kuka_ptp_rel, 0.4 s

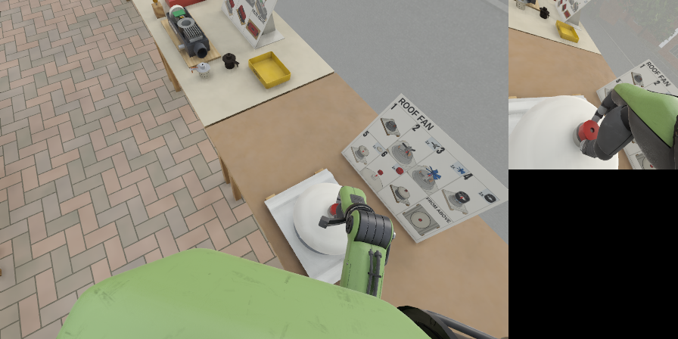R joints -17 1 121 -67 1, 388 -158 196, 0 0 -100, 100 -1 0, 19, tips 17 24 124, 14 72 125, 6 45 69, -10 41 62. Torso joints 923. Base. Camera 111 16 878, 44 12 -89, 26 -96 0

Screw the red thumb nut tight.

GRIP(16.3)
SET_thumb({thumb_x -21.0, thumb_y 6.1, thumb_z -0.1})
SET_index({index_x 18.6, index_y -5.2, index_z 0.1})
